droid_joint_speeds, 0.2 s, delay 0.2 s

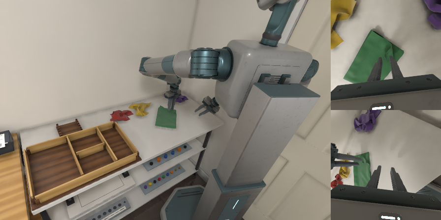R joints 0 9 -31 117 9 -76 -111, 494 -29 79, 47 33 -82, -43 -72 -54, 34. L joints 67 26 -105 78 73 -62 -94, 616 161 37, 0 0 -100, 44 -90 0, 27. Torso joints 920. Base. Camera -566 563 855, 79 -24 -56, -21 -97 12

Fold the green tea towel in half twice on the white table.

[0.00, 0.00, 0.00, 0.00, 0.00, 0.00, 0.00, 0.73, -0.06, -0.03, 0.00, -0.09, -0.02, 0.05, -0.04, 0.84, 0.000, 0.000, 0.000, 0.00]
